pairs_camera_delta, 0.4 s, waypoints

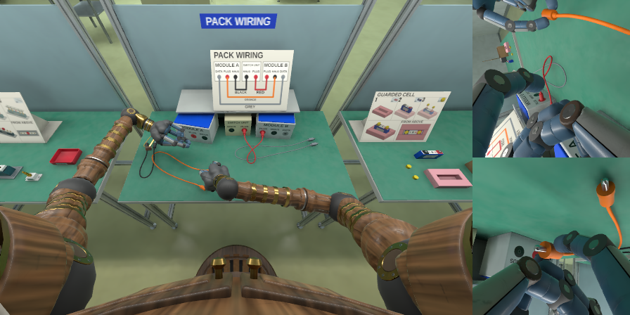R -132 74 894, -36 -13 92, -90 -20 -38, 0, tips 0 35 114, 18 0 181, 0 -8 139, -16 0 180. L -253 -71 905, 86 43 27, -50 82 27, 0, tips 0 -35 115, 25 0 179, 0 7 140, -25 0 179. Base. Head 0 56. Camera 879, 0 -56 -83

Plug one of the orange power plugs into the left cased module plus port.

R: position x=+0 y=-24 z=-11 rotation rx=+14.9 ry=+2.4 rz=-9.3 thumb thumb_x=+0 thumb_y=+0 thumb_z=+7 index index_x=-12 index_y=+0 index_z=-6 middle middle_x=+0 middle_y=-8 middle_z=-12 ring ring_x=+11 ring_y=+0 ring_z=-6 | L: position x=+14 y=+18 z=-12 rotation rx=+5.4 ry=+3.9 rz=+5.6 thumb thumb_x=+0 thumb_y=+0 thumb_z=+7 index index_x=+1 index_y=+1 index_z=-1 middle middle_x=+0 middle_y=+8 middle_z=-13 ring ring_x=+0 ring_y=+0 ring_z=+0
